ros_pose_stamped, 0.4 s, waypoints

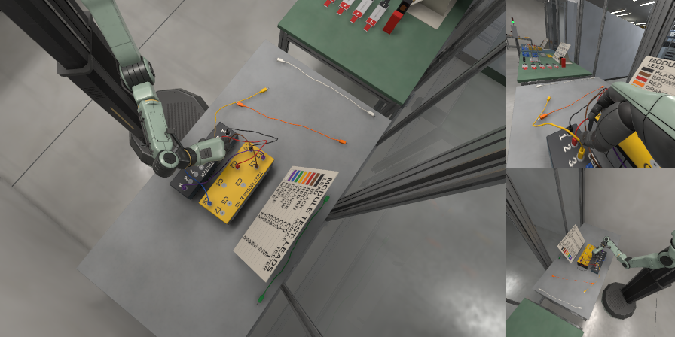R 367 -400 166, 17 47 -87, 99 -6 16, 16, tips 19 32 149, 20 81 150, 8 53 90, -13 48 80. Base. Camera 455 -776 1289, 3 22 -98, 99 -11 0
pose: {position: {x: 0.3674, y: -0.3999, z: 0.1657}, orientation: {x: -0.689, y: -0.678, z: -0.231, w: 0.111}}
gripper: {position: 0.0157}
thumb: {thumb_x: 0.0193, thumb_y: 0.0319, thumb_z: 0.1492}
index: {index_x: 0.0200, index_y: 0.0809, index_z: 0.1504}
middle: {middle_x: 0.0083, middle_y: 0.0526, middle_z: 0.0896}
ring: {ring_x: -0.0134, ring_y: 0.0483, ring_z: 0.0798}
base: {forward: 0.0000, left: 0.0000, turn_left: 0.000}

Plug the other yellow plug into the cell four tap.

pose: {position: {x: 0.4148, y: -0.3576, z: 0.1907}, orientation: {x: -0.554, y: -0.812, z: -0.184, w: -0.001}}
thumb: {thumb_x: 0.0192, thumb_y: 0.0319, thumb_z: 0.1491}
index: {index_x: 0.0197, index_y: 0.0812, index_z: 0.1504}
middle: {middle_x: 0.0082, middle_y: 0.0526, middle_z: 0.0897}
ring: {ring_x: -0.0134, ring_y: 0.0480, ring_z: 0.0802}
base: {forward: -0.0001, left: 0.0000, turn_left: 0.000}
